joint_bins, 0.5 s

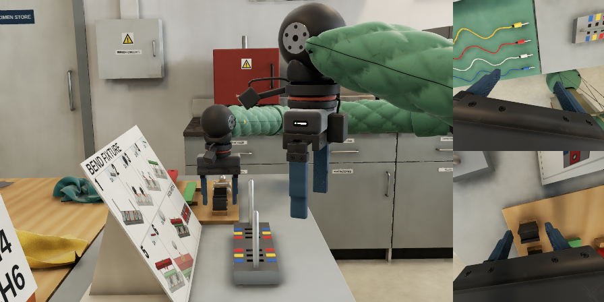R joints 83 37 -79 99 -95 97 -27, 803 -122 52, 0 0 -100, 100 -3 0, 66. L joints 98 70 -78 110 -81 107 -163, 679 452 233, 0 0 -100, -42 -91 0, 110. Torso joints 565. Camera 802 1063 420, -2 -98 -20, -100 2 -2

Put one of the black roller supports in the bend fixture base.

128 128 128 128 128 128 128 61 128 128 128 128 128 128 128 255 128
